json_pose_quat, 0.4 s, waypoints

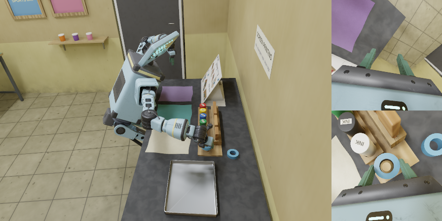R 328 -698 60, 36 37 -86, 72 -69 0, 67. L 402 301 183, 0 0 -100, 0 100 0, 60. Base. Camera -110 -1704 1112, 16 80 -58, 96 -26 -9
{"right": {"position": [0.328, -0.698, 0.060], "rotation": [0.103, -0.887, -0.378, -0.246], "gripper": 0.067}, "left": {"position": [0.402, 0.301, 0.183], "rotation": [0.001, 0.000, 1.000, 0.001], "gripper": 0.060}, "base": [0.000, 0.000, 0.000]}

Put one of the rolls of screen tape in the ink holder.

{"right": {"position": [0.328, -0.698, 0.050], "rotation": [0.103, -0.887, -0.377, -0.247], "gripper": 0.057}}
